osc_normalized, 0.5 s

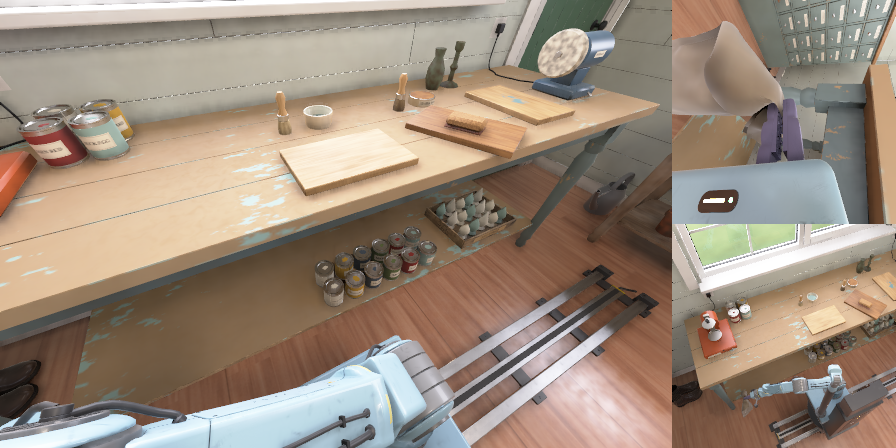R 247 689 718, 17 92 -35, 5 34 94, 3. Base. Camera 14 149 1239, 64 -31 -70, -43 -90 0

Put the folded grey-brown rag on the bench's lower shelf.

[0.000, 0.000, -0.287, 0.000, 0.000, 0.000, 0.99, 0.000, 0.000, 0.000]
